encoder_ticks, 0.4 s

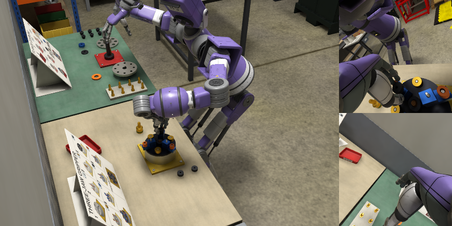R joints 132 47 -51 125 -94 115 -110, 422 -156 331, 0 0 -100, 100 0 0, 96, tips 15 -12 123, 21 106 124, 4 106 125, -13 107 122. L joints 139 63 -111 87 131 -104 -119, 424 325 123, 0 -2 -100, 81 59 -1, 31, tips 15 -23 124, 24 -69 125, 6 -70 125, -10 -40 66. Torso joints 357. Base. Camera 887 1447 1211, -32 -70 -64, -90 43 -2
3553,2588,1469,3469,977,3361,802,96,15,-12,123,21,106,124,4,106,125,-13,107,122,3630,2765,780,3038,3535,869,689,31,15,-23,124,24,-69,125,6,-70,125,-10,-40,66,357,0,0,2048

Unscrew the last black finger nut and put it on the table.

3551,2588,1468,3470,976,3360,803,96,15,-12,123,21,106,124,4,106,125,-13,107,122,3625,2677,776,3089,3383,738,340,31,15,-23,124,24,-69,125,6,-70,125,-10,-40,65,358,0,0,2048
